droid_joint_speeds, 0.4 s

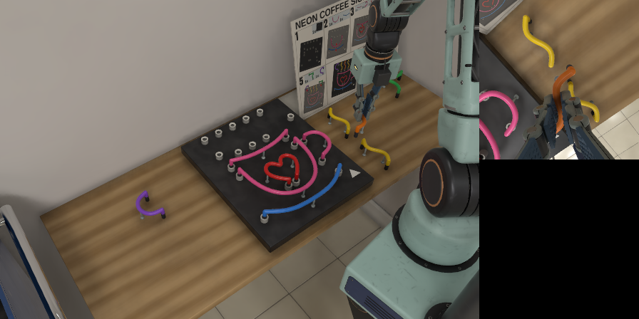R joints 41 31 2 116 -2 33 -7, 366 -282 893, 1 -1 -100, -52 -86 1, 9. Torso joints 378. Base. Camera -51 547 1695, 48 -46 -75, -69 -72 0

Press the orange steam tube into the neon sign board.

[-0.29, 0.00, 0.16, -0.01, -0.15, 0.01, -0.09, 0.96, 0.000, 0.000, 0.000, 0.000]
